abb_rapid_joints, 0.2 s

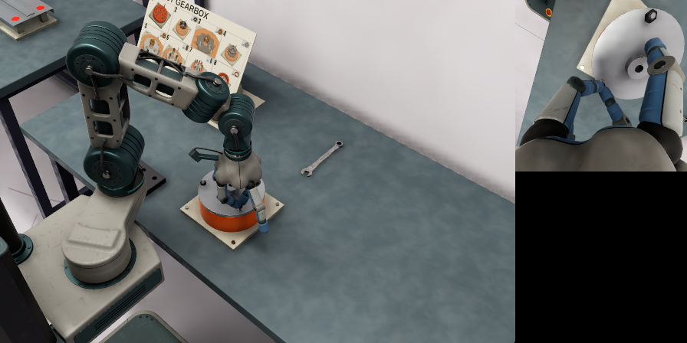R joints -31 84 -4 128 0 56 -41, 368 -134 974, 0 0 -100, 98 -21 0, 0, tips 0 -7 157, 97 0 155, 0 7 157, -97 0 156. Torso joints 590. Base. Camera -242 -740 1966, 52 46 -72, 67 -74 0
MoveAbsJ [-31.0,84.4,-4.1,127.9,-0.3,56.2,-41.1], vmax, fine, tool0;
g_MoveTo 0.0;
Set_thumb [0.0,-7.1,156.6];
Set_index [97.2,0.0,155.5];
Set_middle [0.0,7.5,157.3];
Set_ring [-97.5,0.0,155.9];
Set_torso [589.8];
Set_base [0.0,0.0,0.0];

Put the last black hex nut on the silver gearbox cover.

MoveAbsJ [-31.0,84.3,-3.4,128.6,-0.3,54.8,-41.1], vmax, fine, tool0;
Set_thumb [0.0,12.8,143.7];
Set_index [97.1,0.0,155.6];
Set_middle [0.0,-23.6,134.2];
Set_ring [-97.3,0.0,155.9];
Set_base [0.2,0.0,0.0];
